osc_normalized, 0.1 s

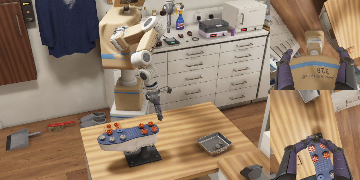R 272 -647 1028, 23 -3 -97, 10 -99 5, 20, tips 0 -18 146, 0 19 147. L 283 -28 1268, 0 0 -100, 0 -100 0, 126, tips 0 75 146, 0 -74 147. Base. Camera 361 -1873 1880, -14 86 -50, 99 14 -4

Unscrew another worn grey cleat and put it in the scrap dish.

[0.114, 0.032, -0.015, 0.005, -0.034, -0.056, 0.91, 0.000, 0.000, 0.000, 0.000, 0.000, 0.000, 0.001, 0.002, 0.000, 0.000, 0.000, 0.000, -1.00, 0.000, 0.000, 0.000, 0.000, 0.000, 0.000, 0.000, 0.000, 0.000]
